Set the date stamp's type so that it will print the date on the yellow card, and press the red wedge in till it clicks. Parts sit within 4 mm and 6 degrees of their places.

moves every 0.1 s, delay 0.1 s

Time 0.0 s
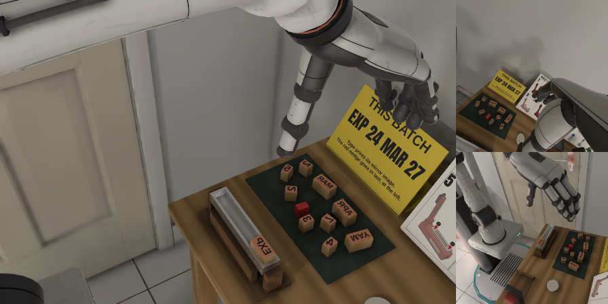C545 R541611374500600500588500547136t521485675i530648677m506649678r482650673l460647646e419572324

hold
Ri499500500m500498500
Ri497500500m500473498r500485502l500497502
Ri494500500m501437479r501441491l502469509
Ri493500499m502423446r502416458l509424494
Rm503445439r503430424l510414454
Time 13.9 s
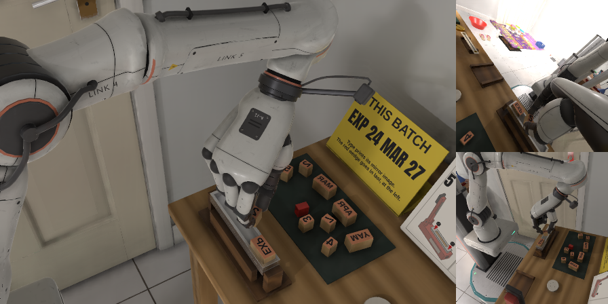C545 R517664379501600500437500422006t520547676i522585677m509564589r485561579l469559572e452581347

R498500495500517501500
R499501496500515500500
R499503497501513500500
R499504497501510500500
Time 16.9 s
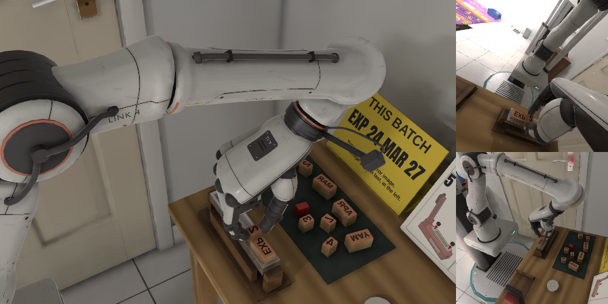C545 R516670374500600500406500466006t519547676i522584677m509564589r485561579l469559572e457582343

R499504499
R499503500
R500501500
hold
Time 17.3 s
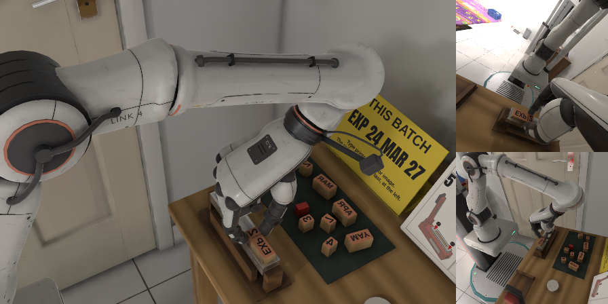C545 R516672374500600500406500466006t519547676i522584677m509564589r485561579l469559572e457582343

R499500499
hold
hold
R500499499
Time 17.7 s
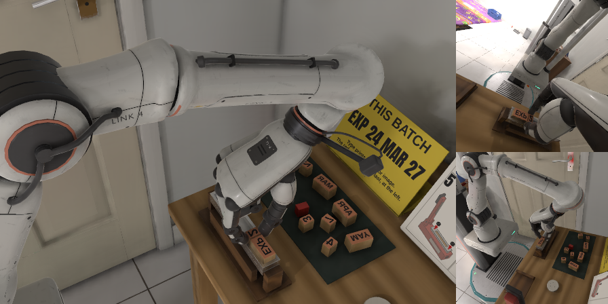C545 R516672374500600500406500466006t519547676i522584677m509564589r485561579l469559572e458582343

R500498498
hold
Rt501514495i502487496
hold
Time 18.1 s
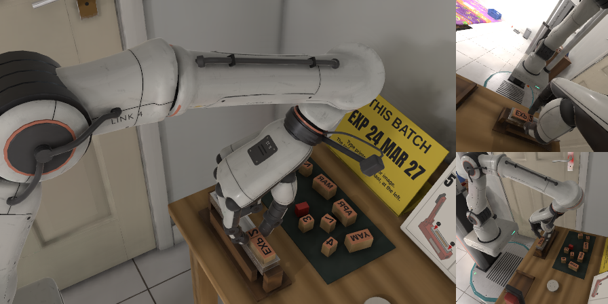C545 R516672374500600500406500466006t519547676i522584677m509564589r485561579l469559572e457582343

hold
hold
R500500498t501510497i502490497
Rt501503499i501497499
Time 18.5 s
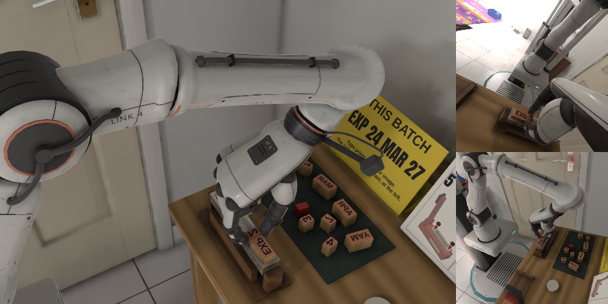C545 R516672374500600500406500466006t518547676i522585677m509564589r485561579l469559572e457582343

Rt500499500i500501500
Rt500499500i499501500
Rt500498500i499502500
Rt500498500i499502500
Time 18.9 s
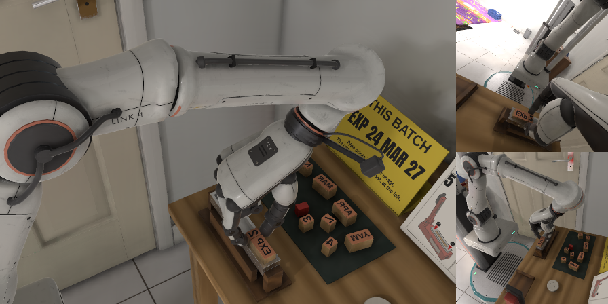C545 R516672374500600500406500466009t518545676i522587678m509564589r485561579l469559572e458582343

Rt500497500i500502500
Rt501498500i500502500m500500503r500499502l500499502
Rt502498500i500502500m500497506r500498506l501498505
Ri499502500m500498510r501495507l501496506
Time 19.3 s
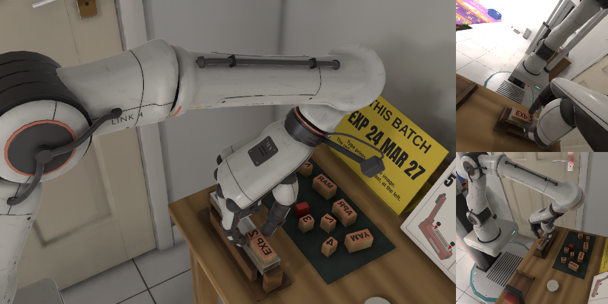C545 R516672374500600500406500466013t518542676i522589678m509563591r485560580l468559573e458582343

Rt502499501m500499506r501498508l501498507
Ri500501500m500500504r500500505
Rm499500503r499501505l500500504
Rt501500500
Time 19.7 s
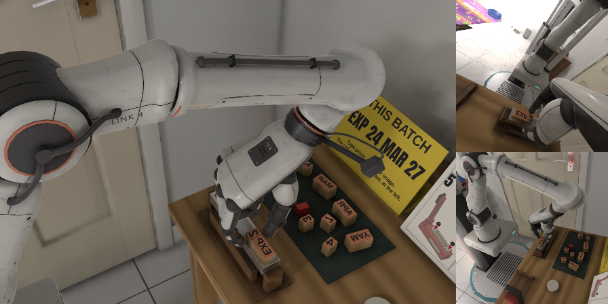C545 R516672374500600500406500466014t521541677i522592678m510561599r486558589l469556581e458582343

R499496499m500500503r500500503l501500502
R499492499m500500503r500500502l501500502
R499488499m500500503r500499502l501500502
R499486499m500501503
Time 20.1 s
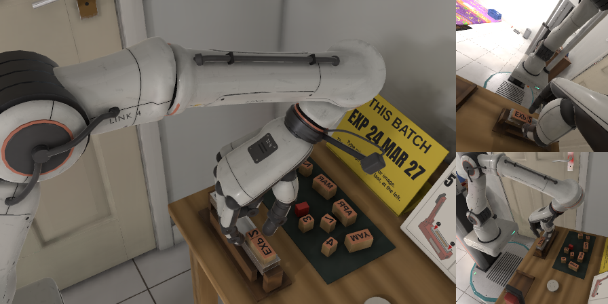C545 R516670374500600500406500466014t521541677i522592678m509561602r486558593l470556584e457582343

R499487500500497500500
R499489500500494500500m500501502
R499493500500491500500
R500496500500489500500
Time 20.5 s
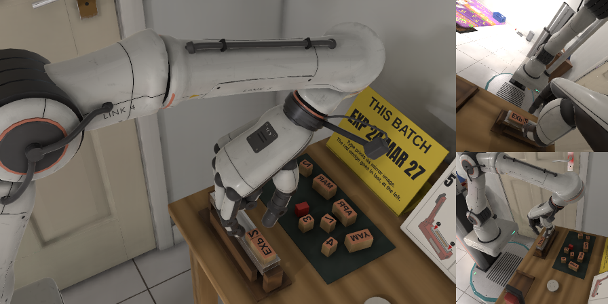C545 R516665374500600500408500462014t521541677i522592678m509561605r486557594l470556584e456581342

R502497500499486500500
R504498500499483500500
R505498501500481500500
R505498500500481500500
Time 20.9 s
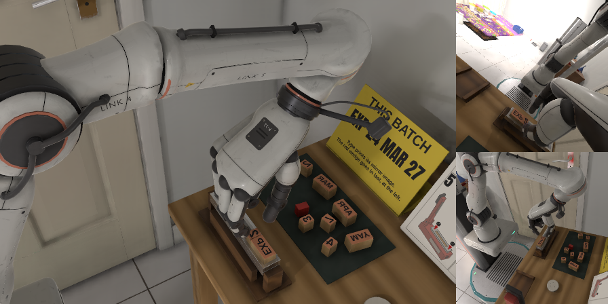C545 R517664374500600500418500443014t521541677i522592678m509562605r486557594l470556584e455581344

R506498500499482499500
R506499500499482499500
R507499500500481500500
R507498500500481500500
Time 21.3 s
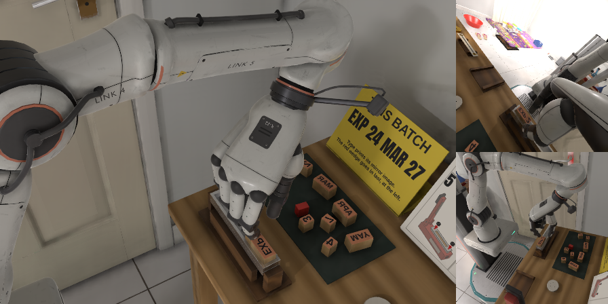C545 R521664375500600500440500420014t521541677i522592678m509562605r486557594l470556584e453581346

R507498500500482499500
R507498501500482499500
R508498501500482500500
R509498500500482500500
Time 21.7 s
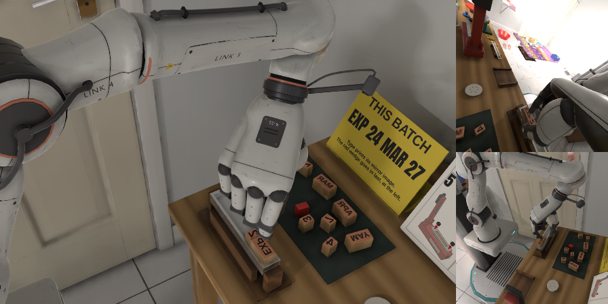C545 R524664376500600500461500408014t521541677i522592678m509562605r486557594l470556584e451580346

R509498500500482499500
R508497500500481499500
R508498500500481499500
R508498500500482499500
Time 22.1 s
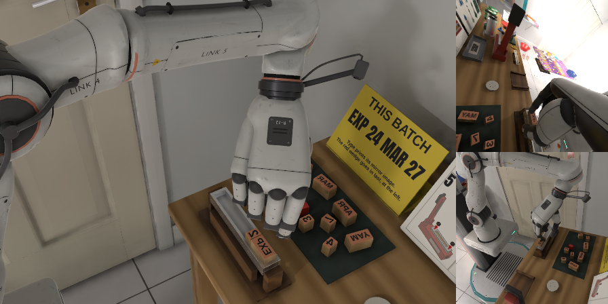C545 R529663377499600500492500400014t521541677i522592678m509562605r486557594l470556584e448579345

R508498501500482499500
R508499502500482499500
R507499501501482499500
R506499500501482499500
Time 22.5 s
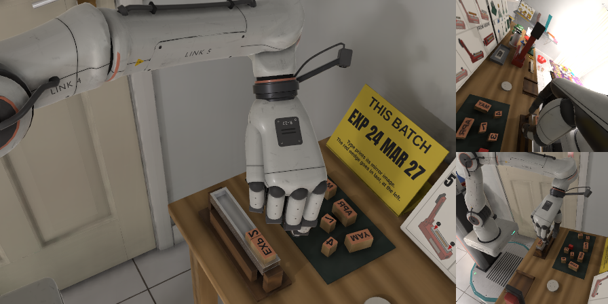C545 R532663378499600500520500402014t521541677i522592678m509562605r486557594l470556584e444577343

R506498500500482499500
R506499500500482499500
R506500499500482499500
R507501499501482499500
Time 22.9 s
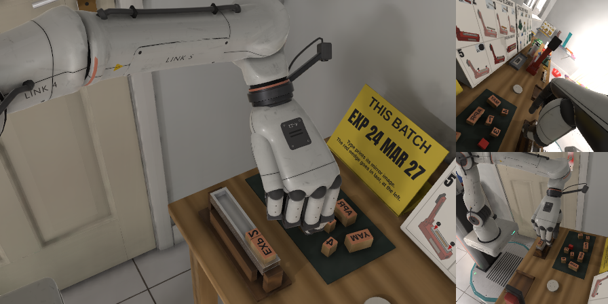C545 R535663379499600500547500411014t521541677i522592678m509562605r486557594l470556584e439575339

R507501500501482500500
R506501500501481500500
R506502500501482499500
R507502500501482499500
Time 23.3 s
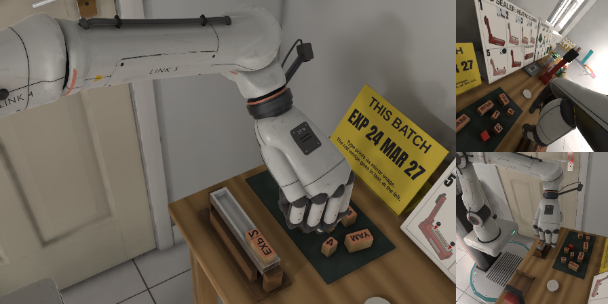C545 R538664379499600500570501428014t521541677i522592678m509562605r486557594l470556584e435573335

R508502499501482499500
R508501499501482499500
R507502500501482499500
R506502500501482499500
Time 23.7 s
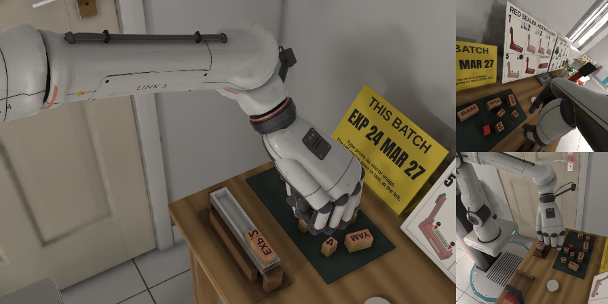C545 R541665380499600500587501450014t521541677i522592678m509562605r486557594l470556584e431572331

R506503500501482499500
R507503500501482499500
R507503499501482499500
R506503499501482499500
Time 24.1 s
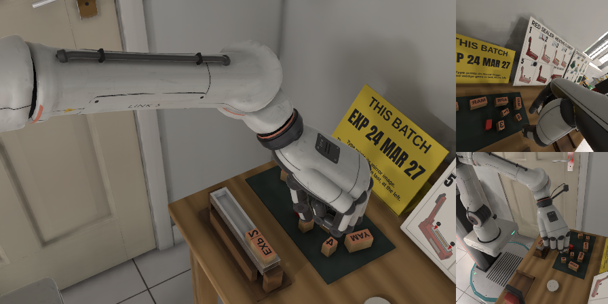C545 R544667381499600500597501477014t521541677i522592678m509562605r486557594l470556584e428571328

R505503500501482499500
R505504499501482499500
R505505499501482500500
R504505499501482500500
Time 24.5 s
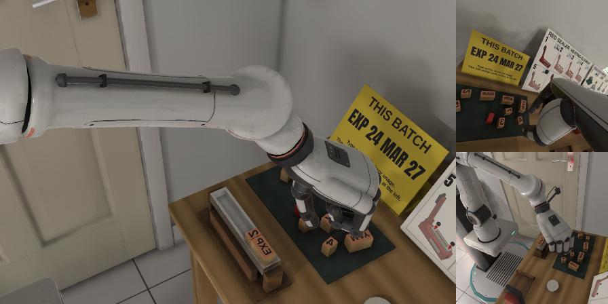C545 R546669381499600499600501505014t521541677i522592678m509562605r486557594l470556584e427571326

R503505499501482500500
R502504499501482500500
R502505500501482500500
R502506500501482500500
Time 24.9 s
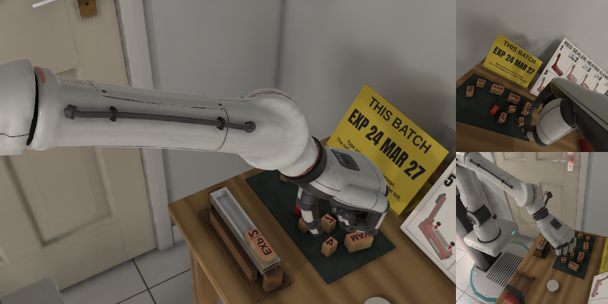C545 R547671381499600499595501532014t521541677i522592678m509562605r486557594l470556584e429571326

R502507499501482500500
R501508500502483500500
R501508500502485500500
R502509499501487500500
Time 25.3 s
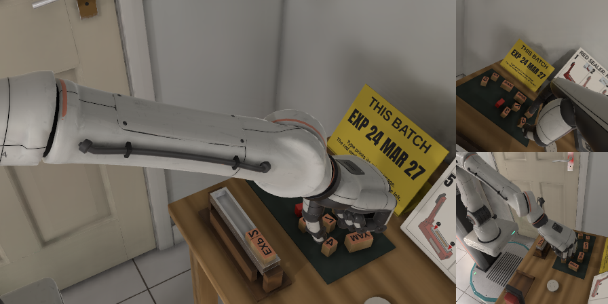C545 R547674381500600499584501554014t521541677i522592678m509562605r486557594l470556584e432572326

R501509499501490500500
R500507500501494501500
R499505500501497501500
R500504500
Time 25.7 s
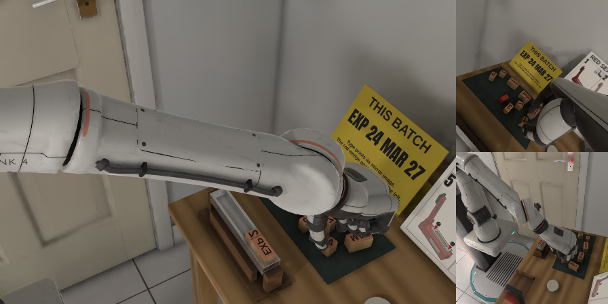C545 R548678381500600499575501566014t521541677i522592678m509562605r486557594l470556584e437573327

hold
hold
R499499499
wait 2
R499502499
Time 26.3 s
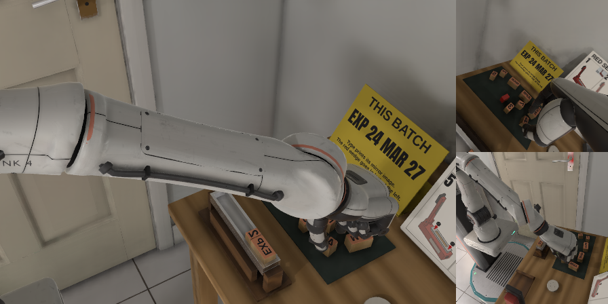C545 R548679381499600500574501567014t521541677i522592678m509562605r486557594l470556584e437573327

R499505499
R499507499
R499507500
R499507500
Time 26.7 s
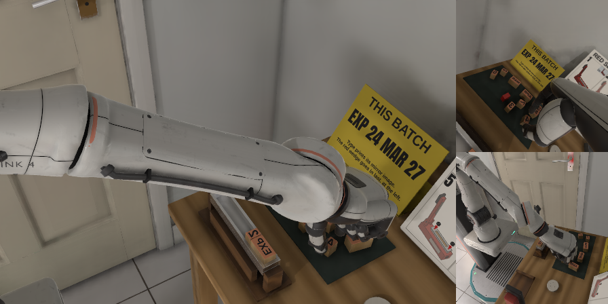C545 R548681381499600500574501567014t521541677i522592678m509562605r486557594l470556584e438573327

R499508500
R500506499
R500503499
hold
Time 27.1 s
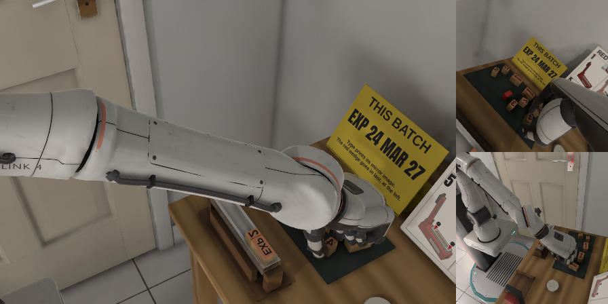C545 R548685381499600500574501567014t521541677i522592678m509562605r486557594l470556584e440573328

R499500500
hold
Rt500505500i500496500
hold
Ri500496500
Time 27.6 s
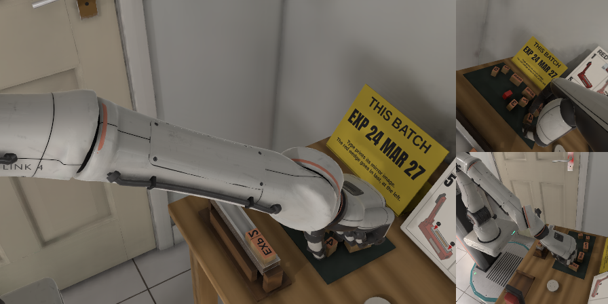C545 R548685381499600500574501567013t521542677i522591678m509562605r486557594l470556584e440573328

Rt500504500i500496500
Rt500504500i500496500
Rt500501500i499500500
Rt500502499i500497499m500500499r500500499
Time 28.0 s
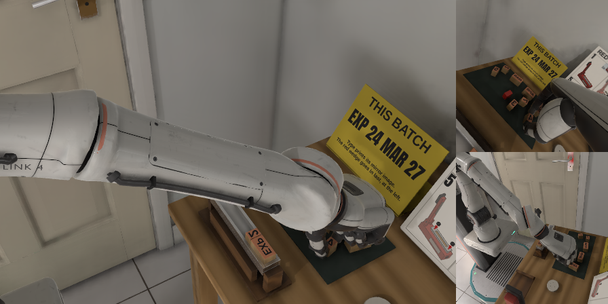C545 R548685381499600500574501567007t521546677i522588678m509562605r486557594l470556584e440573328

Rt500506498i501493498m500500496r500501496l501500497
Rt501509497i502490497m500499495r500500496
Rm500500495r500500496l501501496
Rt501510497m500500495r500500496l501501496
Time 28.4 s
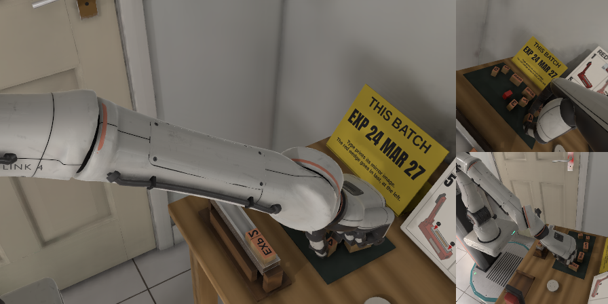C545 R548685381499600500574501567005t521547676i522586678m509562602r486557591l470556582e440573328

Rm500500496r500500496
Rm500500496r500501496l500501497
Rt501509498m500500496r500501496l500501497
hold
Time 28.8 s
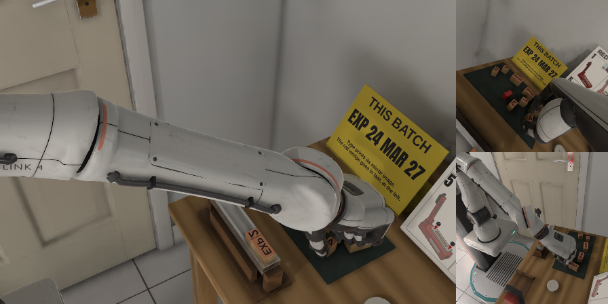C545 R548685381499600500574501567005t521548676i523586678m509562597r486557586l470557578e440573328

R499497499m500500496r500501496l500501497
R499493499m500500496l500501497
R499488500
R498483500m500502498r499502498l500501498
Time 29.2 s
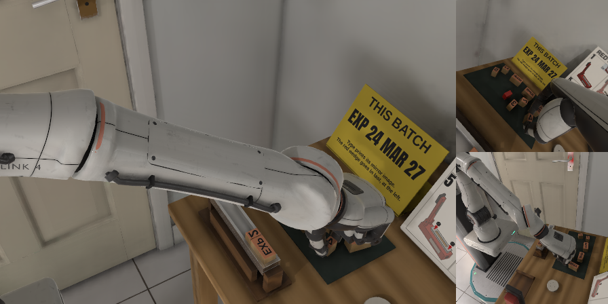C545 R548684381499600500574501567005t521548676i523586678m510562592r486558582l469559574e439573328

R498480500
R499479500500501500500
R497481500500502500500
R493483499500503500500
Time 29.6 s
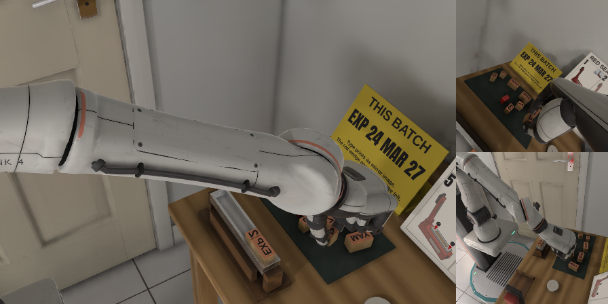C545 R547677381500600500574500567006t521548676i523586678m510564590r485560580l469560572e435572327

R488483499500504500500
R483483499500505500500
R478484499500506500500
R475485499500506501500
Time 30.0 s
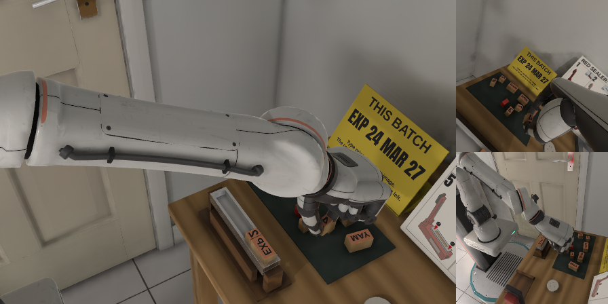C545 R543669381500600500579500562006t521548676i523586678m510564590r485560580l469560572e428571325

R474489500499506501500
R476492500499505501500
R476495501500505500500
R476498502500506500500
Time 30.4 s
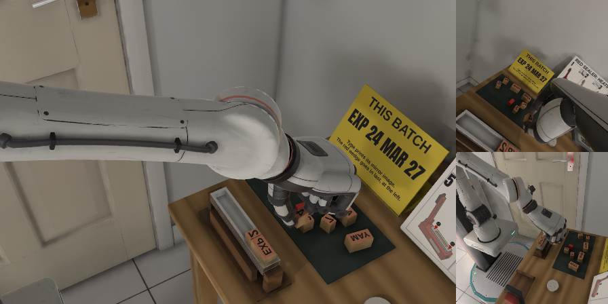C545 R532664381500600500584500554006t521548676i523586678m510564590r485560580l469560572e415571320

R476500503499506501500
R476500501499505501500
R476500500500505501500
R477499501500504501500
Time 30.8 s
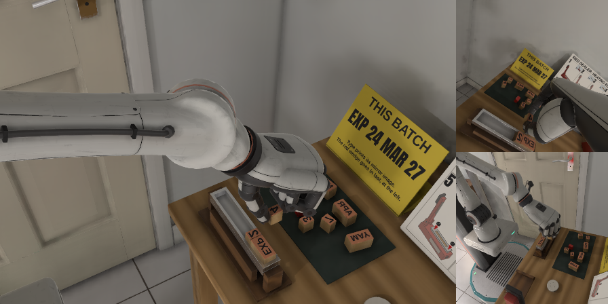C545 R522664382500600500589500547006t521548676i523586678m510564590r485560580l469560572e406572315

R481499501500503501500
R486500500500502501500
R491501500499502501500
R495503499
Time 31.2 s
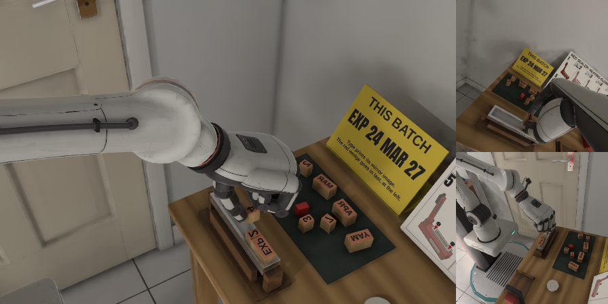C545 R513664382500600500591500542006t521548676i523586678m510564590r485560580l469560572e400574310

R498506498
R500508497
R501508497
R500507498
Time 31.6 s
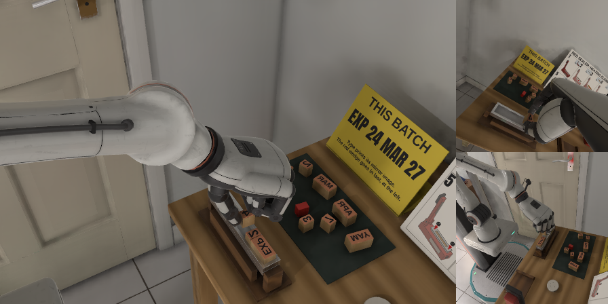C545 R512666382499600499591501541006t521548676i523586678m510564590r485560580l469560572e400574310

R500505498
R500502499
hold
hold
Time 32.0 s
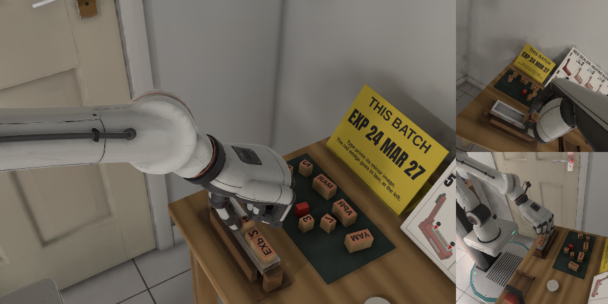C545 R512668381499600500591501541006t521548676i523586678m510564590r485560580l469560572e400574310

hold
hold
R500500500
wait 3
R501500498501498500500
R502501497501496500500
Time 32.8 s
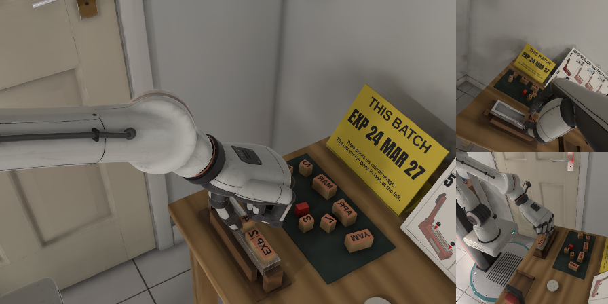C545 R512668381499600499591501541006t521548676i523586678m510564590r485560580l469560572e401574310

R502502497500496500500
R501502498500496500500t502509498m500500499r500501499
R501501499
hold
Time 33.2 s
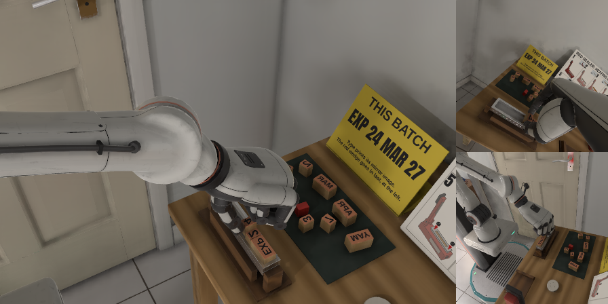C545 R513669381499600500589501546006t522548676i523586678m510564589r485560580l469560572e400573311

hold
hold
R499500499
R499501499
R499502500
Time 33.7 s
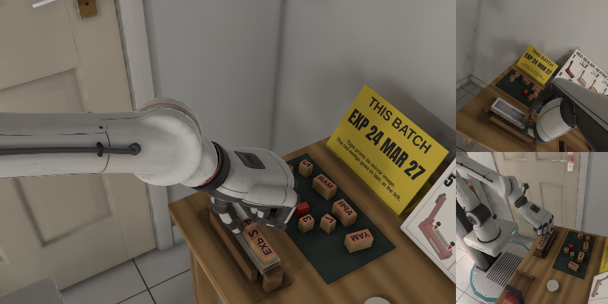C545 R513669380499600500588500547006t522548676i523586678m510564589r486561579l469560572e400573312

R500503500
R500504500
R500504500
R500503499
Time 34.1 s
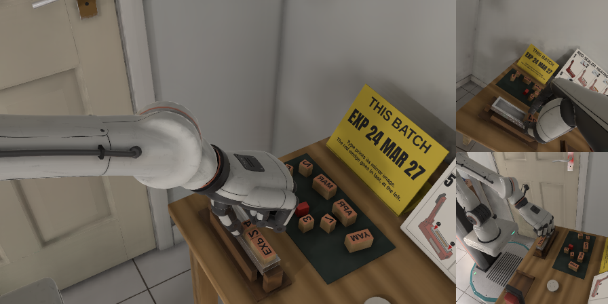C545 R513671380499600500589501547006t522548676i523586678m510564589r486561579l469560572e401573312

R500502499
R500502499
R501501499
R501501499
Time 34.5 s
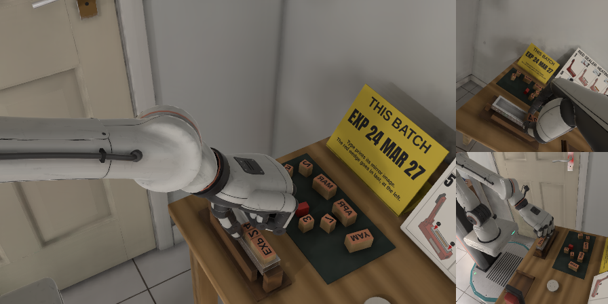C545 R513672380499600500589501547006t522548676i523586678m510564589r486561579l469560572e401573312

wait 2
Rt501507498i501493498
Rt500502499i500498499
Rt500499500i500501500
Rt500499500i500501500
Rt500498500i500502500
Rt500498500i499502500
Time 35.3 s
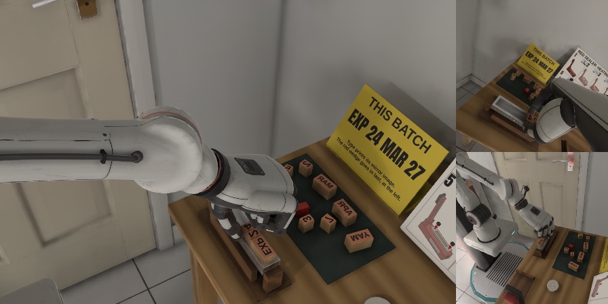C545 R513672380499600500589500547008t522546677i523588678m510564589r486561579l469560572e401573312

Rt500494500i499505500m500499502r500499502l500499502
Ri499506500m500500503r501496504
Ri500504500m499498510r500497509l501497507
Ri500501500m499499506r500499506l502496506
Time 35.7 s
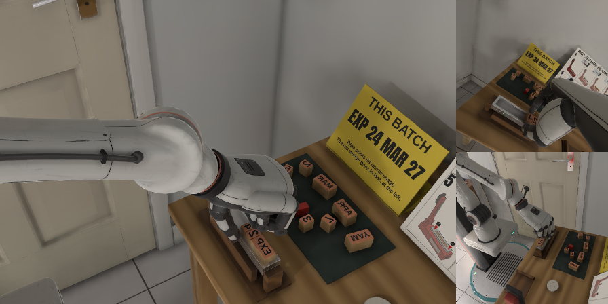C545 R513673380499600500589500547017t522540677i522593678m510563591r486558582l468559574e401573312

Ri500499500m499499510r500500504l501498507
Rt499500500m500500507r500500503l501499505
Rm500500507l500501504
Rr500500503l501500503
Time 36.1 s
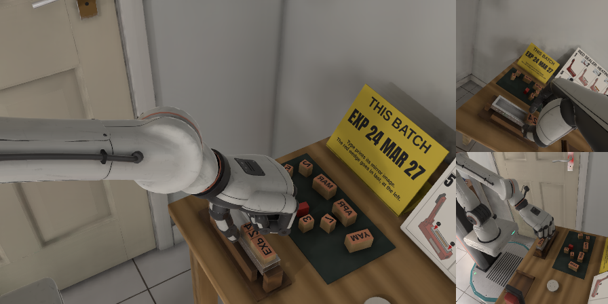C545 R513673380499600500589500547016t521540677i522594678m509561602r486557589l470555582e401573312

Rm500500502r500500503
R500499500r500500503
R500496500
R500493499
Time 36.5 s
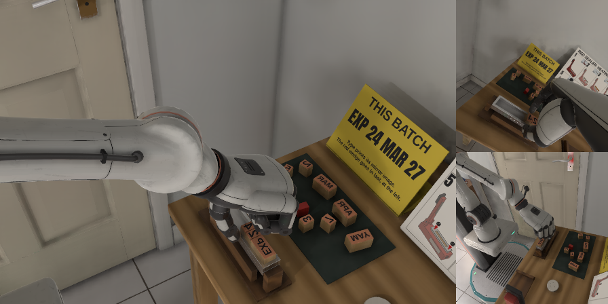C545 R513672380499600500589500547016t521540677i522594678m509561605r486557592l470555585e401573312

R500488499
R500486500
R500487500
R501490500499499500500
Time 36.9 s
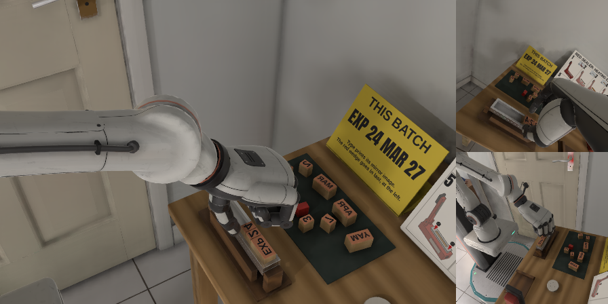C545 R513667380500600500589500546016t521540677i522594678m509561605r486557593l470555585e400574311

R506493505
R512496511500499500500
R520498518500498500500
R525497523500497500500
